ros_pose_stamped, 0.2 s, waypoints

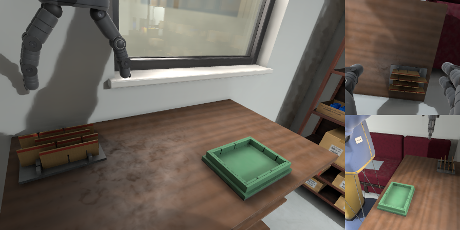R 664 208 328, 0 0 -100, -4 100 0, 151, tips 0 -87 177, 15 86 179, -15 86 179. Camera 264 282 447, 70 -54 -46, -56 -82 11
pose: {position: {x: 0.6641, y: 0.2077, z: 0.3277}, orientation: {x: 0.018, y: -1.000, z: -0.001, w: 0.002}}
gripper: {position: 0.1506}
thumb: {thumb_x: 0.0000, thumb_y: -0.0874, thumb_z: 0.1770}
index: {index_x: 0.0152, index_y: 0.0857, index_z: 0.1785}
middle: {middle_x: -0.0152, middle_y: 0.0857, middle_z: 0.1785}

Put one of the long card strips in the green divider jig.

pose: {position: {x: 0.6710, y: 0.2091, z: 0.3277}, orientation: {x: 0.053, y: -0.999, z: -0.002, w: -0.002}}
gripper: {position: 0.1418}
thumb: {thumb_x: 0.0000, thumb_y: -0.0814, thumb_z: 0.1790}
index: {index_x: 0.0152, index_y: 0.0807, index_z: 0.1795}
middle: {middle_x: -0.0152, middle_y: 0.0807, middle_z: 0.1796}
